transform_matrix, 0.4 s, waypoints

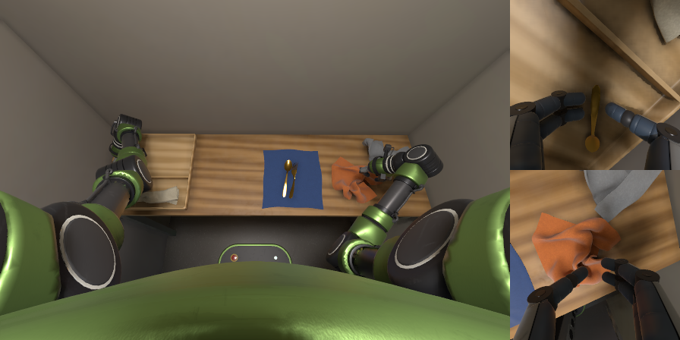R 422 -459 127, 14 -21 -97, -28 -95 17, 18, tips 0 -19 145, 12 17 147, -12 17 147. L 529 548 20, -5 7 -100, -52 85 8, 25, tips 0 22 129, 12 -20 130, -12 -20 131. Base. Head 0 66. Camera 94 1 918, 41 0 -91, 0 -100 0
right matrix: 0.950 -0.281 0.137 0.422 -0.249 -0.945 -0.211 -0.459 0.189 0.166 -0.968 0.127; gripper: 0.018; thumb: 0.000 -0.019 0.145; index: 0.012 0.017 0.147; middle: -0.012 0.017 0.147
left matrix: -0.855 -0.516 -0.046 0.529 -0.518 0.853 0.070 0.548 0.003 0.084 -0.996 0.020; gripper: 0.025; thumb: 0.000 0.022 0.129; index: 0.012 -0.020 0.130; middle: -0.012 -0.020 0.131
base: 0.000 0.000 0.000
head: 0.001 1.150

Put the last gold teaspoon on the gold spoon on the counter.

right matrix: 0.950 -0.281 0.138 0.422 -0.249 -0.945 -0.211 -0.459 0.190 0.166 -0.968 0.127; thumb: 0.000 -0.018 0.146; index: 0.012 0.017 0.146
left matrix: -0.841 -0.540 -0.041 0.529 -0.542 0.838 0.069 0.548 -0.003 0.080 -0.997 0.008; index: 0.012 -0.021 0.131
head: 0.002 1.149
